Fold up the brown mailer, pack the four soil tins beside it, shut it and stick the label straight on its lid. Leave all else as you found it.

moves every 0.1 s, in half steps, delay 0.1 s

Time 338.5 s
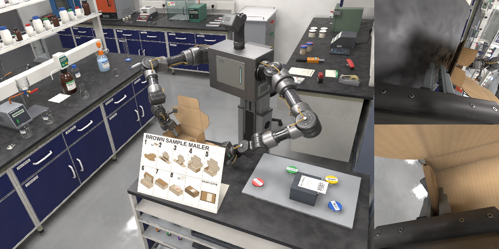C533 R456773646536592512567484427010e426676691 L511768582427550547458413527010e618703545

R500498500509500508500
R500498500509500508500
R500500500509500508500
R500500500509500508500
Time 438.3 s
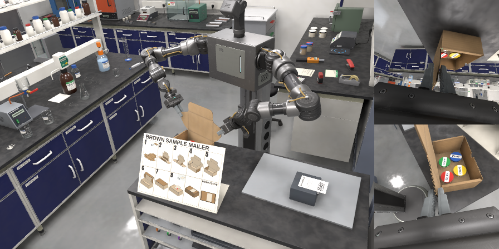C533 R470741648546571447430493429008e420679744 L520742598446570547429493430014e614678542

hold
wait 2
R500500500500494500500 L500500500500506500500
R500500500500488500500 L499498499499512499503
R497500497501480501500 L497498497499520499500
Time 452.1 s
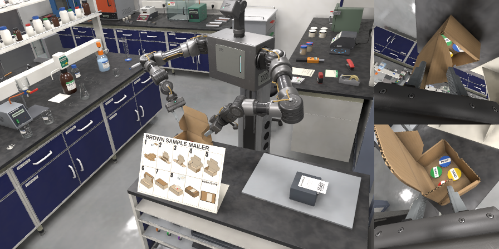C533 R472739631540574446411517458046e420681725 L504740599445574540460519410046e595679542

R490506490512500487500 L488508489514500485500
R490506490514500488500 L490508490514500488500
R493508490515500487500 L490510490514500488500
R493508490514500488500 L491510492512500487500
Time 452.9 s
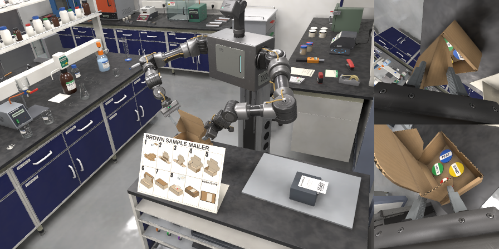C533 R468742628552575458415538463046e421681718 L500742596457574552464539415046e589679542

hold
hold
hold
L499502499
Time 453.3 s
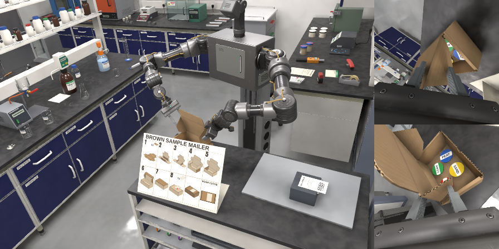C533 R469742628552575458415538463046e421681718 L501742596457574552464539415046e589679542

R499502499 L499502499
R497504497 L497504497
R496504496 L494504497
R496504496 L494506497
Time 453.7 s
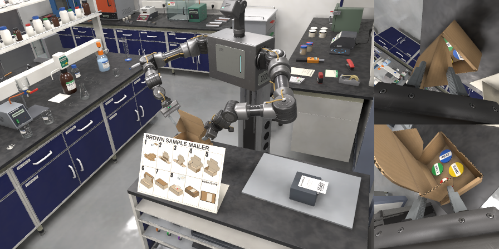C533 R468742628552575458415538463046e421681717 L500742596457574552464539415046e589679542

R496506496 L493506496501502499500
R494508495507500495500 L491508495505502494500e486494501
R494508492512500490500e503492476 L490508493510500490500
R493508490512500487500 L491508492512500487500
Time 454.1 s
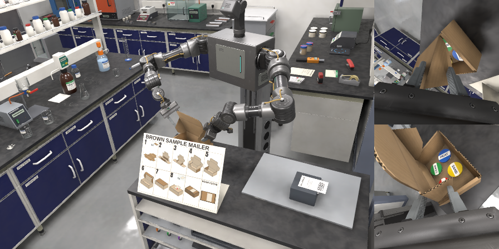C533 R467743627554575460416541464046e421681716 L499744595460574554465542416046e587679543

R493508490512500487500 L490508490512500487500
R493510493515500487500 L491510492514500485500
R493508490515500487500 L490510493514500485500
R494510492514500485500 L491512492512500487500
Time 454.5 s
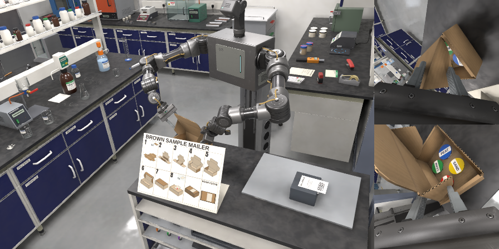C533 R466745626561573468421552469046e422680710 L497745593467572561469553421046e582679543

R494510492514500485500 L493512493512498487500
R493512493514500488500 L493512493514498485500
R494510492514500488500 L493512493514500485500
R495510493511500488500 L493512493511500488500
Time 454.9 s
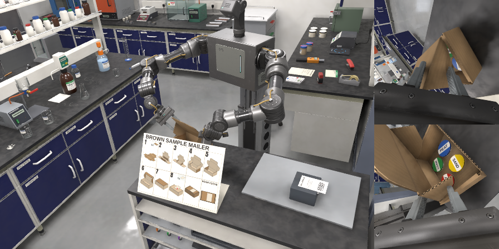C533 R464747624568569475426563474046e424681703 L496747592474568568476564427046e576680545

R495508493510500490500 L494510495510500490500
R496506496507500493500 L496508496507500493500
R498504496504500496500 L497506497504500496500
R501502499503500497500
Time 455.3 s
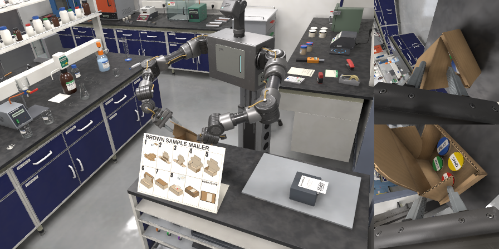C533 R463748623572566479431569479046e426681697 L495749591478565573480570431046e571680547

hold
hold
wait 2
R499502499 L499502499500500500500
R497502497 L497504497
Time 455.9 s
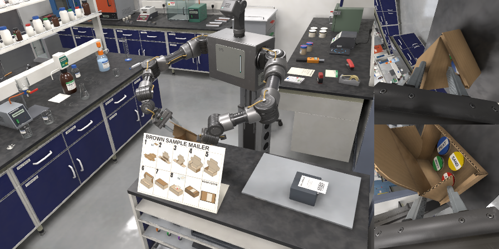C533 R463749623573566479431570479046e426681696 L495749591479565573480570432046e570680547

R497504494501500499500 L496506496501500499500
R495504493 L494506495
R495504493503502497500 L493504493503500497500
R495502493504502496500 L493504493503500497500
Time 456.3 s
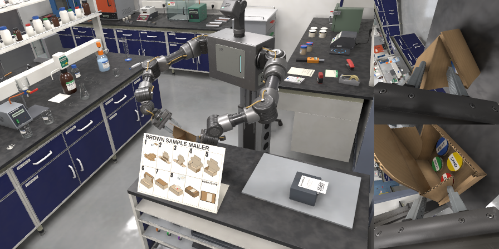C533 R462749622573565480432570480046e427681694 L494750590479564574480571433046e568681548

R496502496504500496500 L494504495503500497500
R496502496504500496500 L496502496504500496500
R496502496504500496500 L496502496504500496500
R496502496503500497500 L496502496504500496500
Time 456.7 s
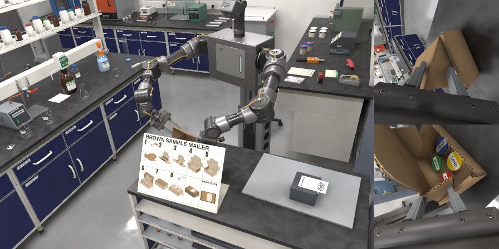C533 R461750621575563481434573483046e428680691 L493750589481563576483574435046e565680549

R493500499503500497500 L498502493
R490500502503500497500 L500500492503500497500
R489500503 L504500490
R490500505 L505498491
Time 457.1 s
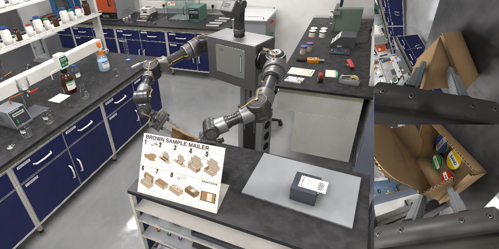C533 R460750621577562483436575484046e430680689 L493750587483561577484575436046e563680550

R493498505500500503500 L507498493497500503500
R496496504497500506500 L504496496496500504500
R497496506496500504500 L504496498
R497496506 L503496500496500502500
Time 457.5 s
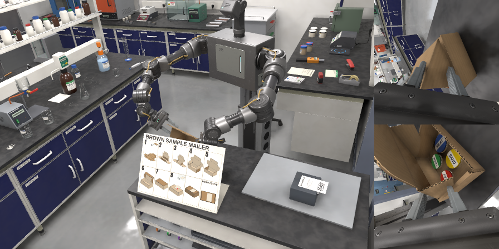C533 R459749622575563482434573483046e429679690 L494750586482562576483574435046e564679549

R497498503499500501500 L501498499
R499498501499500501500 L501498499499500501500
hold
R500500500
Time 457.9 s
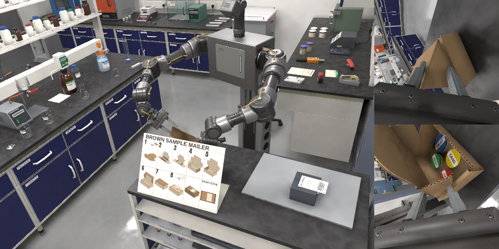C533 R458749623575564481433573482046e428679692 L495749586481563575482573434046e566679548

hold
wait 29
L504494498500500500496
L510488498499500501500
L518480501497500503496
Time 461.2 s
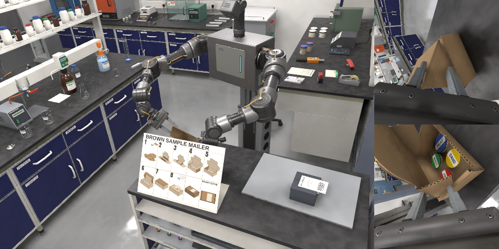C533 R458749623575564481434573482046e428679692 L495749586481563575482573434041e566679548

L523476505496504504496
L517474508489510512496
L508478512482514519496
L502482515478516521496
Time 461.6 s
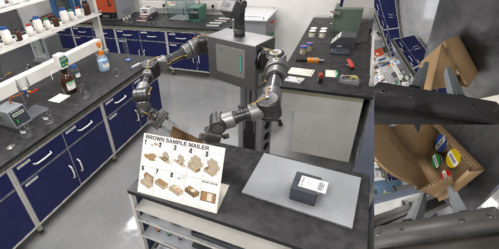C533 R458748623575564481434573482046e428679692 L499744587480566572474567431033e572676545

L498484514478518521496
L496484513478518521496
L498486514480518522496e508476494
L496486516480518522496
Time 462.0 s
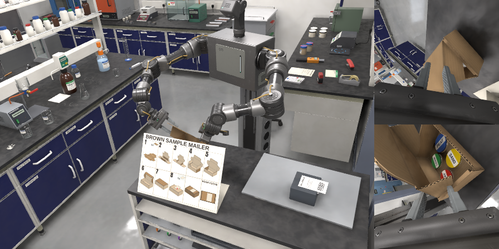C533 R458749623575564481434573482046e428679692 L498741590478574564457551426025e575673544

L495484514477518522496
L492484514477518522496
L491488516478516521496
L487490517477516519496
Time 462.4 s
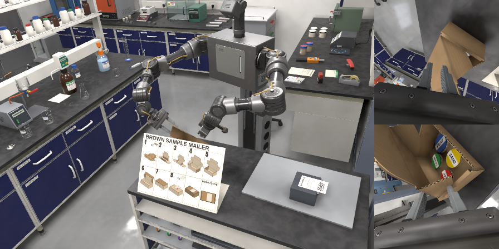C533 R458748623575564481434573482046e428679692 L497738593473580554440530426017e576668543

L484490518474514517496
L477494522471514514496
L470498524469510512496
L461502527468506508497
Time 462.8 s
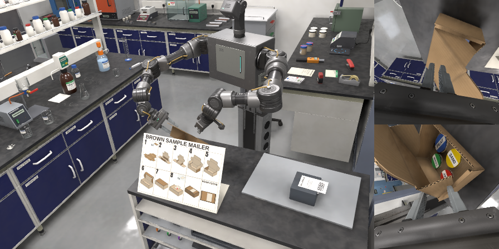C533 R458748623575564481434573482046e428679692 L493736597469586541430509429009e572665544

L456508527468502503500
L453510527467500500497
L453512524469500501500e408472549
L457512520475500501500e425478545
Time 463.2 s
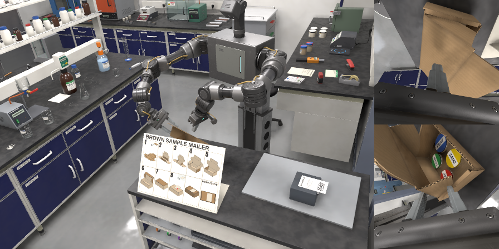C533 R458749623575564481434573482046e428679692 L484738603467592522429491430000e557661550

L464512513482498499500
L476514505490498499500
L482508499
L491508497
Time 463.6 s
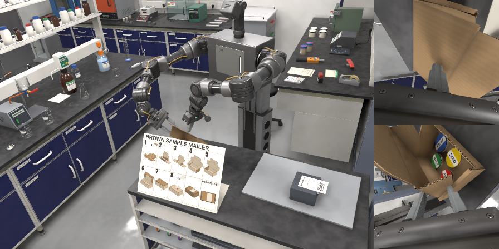C533 R458748623575564481434573482046e427680692 L477740605467594511429483431000e545658558

hold
hold
hold
hold
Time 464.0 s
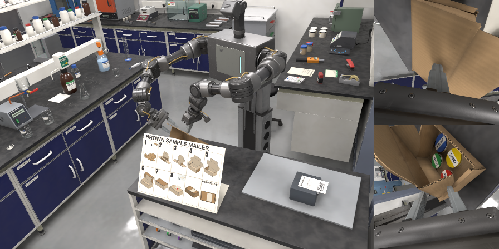C533 R458749623575564481433572482046e427679692 L477741605467594511429483431000e544659559

hold
hold
R497496506e500490503
R493492510
R488488516496502499500
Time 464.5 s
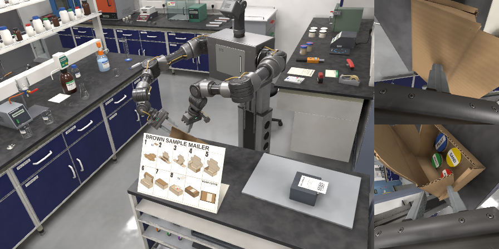C533 R458748623575564481434573482046e427679692 L477741605467594511429483431000e544659559

R484486518493504496497
R481482512486508492507
R482482505477510487506
R486484501473514485500
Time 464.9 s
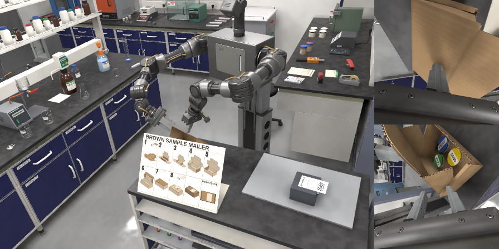C533 R455745626576559474435574479043e425679699 L477741605467594511430483431000e544658559

R487484496473514485506
R486482495474516484500
R487484493474514484500
R488484495474514484500
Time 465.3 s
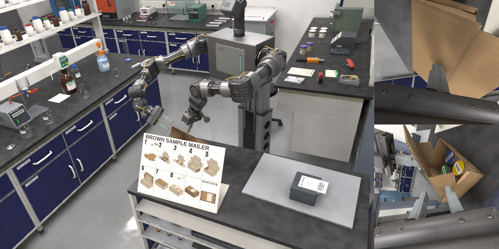C533 R452742626578544456441575471039e423686711 L477741605467594511430483431000e544658559

R488484495473514485496
R486484495473516485500
R486484495471516484500
R487484493472514483500
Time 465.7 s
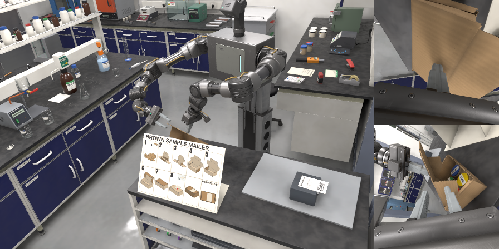C533 R449738624576526441445575462035e424694721 L477741605467594511429483431000e544658559

R488482492474514484494
R490480485475514485500
R492478479475514485497
R499480472484510491500
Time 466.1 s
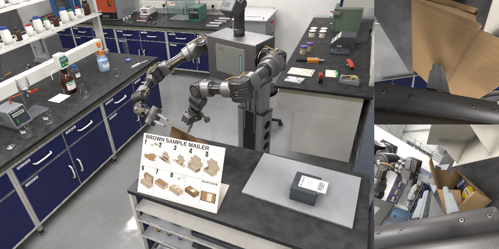C533 R447734622572506431449573454025e428703726 L477741605467594511429483431000e544658559

R506482470493504496500
R508486474
R506492481
R503496491
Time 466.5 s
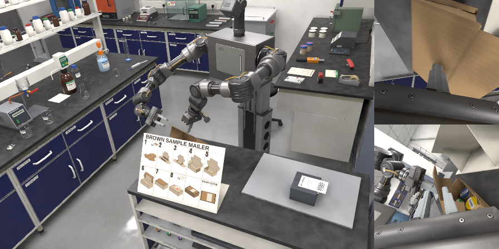C533 R448731617570500429450572451026e430707724 L477741605467594511429483431000e544658559

R501498496500500500503
hold
R500500500500500500496
hold
